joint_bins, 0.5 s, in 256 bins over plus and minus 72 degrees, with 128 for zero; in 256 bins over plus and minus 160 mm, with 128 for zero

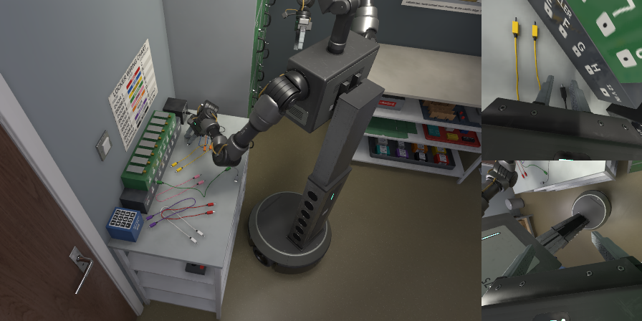R joints -38 141 52 134 -26 43 156, 318 -142 479, -34 44 -83, 59 -59 -55, 110. L joints 14 27 -20 96 -33 -97 129, 506 399 70, 23 51 -83, 97 -21 14, 32. Torso joints 929. Base. Camera -506 1050 1348, 44 -46 -77, -68 -73 5

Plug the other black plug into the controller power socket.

128 128 128 128 128 128 127 255 135 125 119 119 132 126 134 74 128 128 128 128
